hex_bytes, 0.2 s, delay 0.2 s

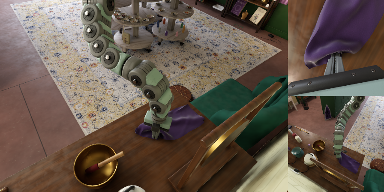R 91 758 444, 0 100 1, 94 0 -34, 2. Base. Camera 775, 4 74 68, 100 -5 0

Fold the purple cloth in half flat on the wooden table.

7618157F980480896BFDD800800800
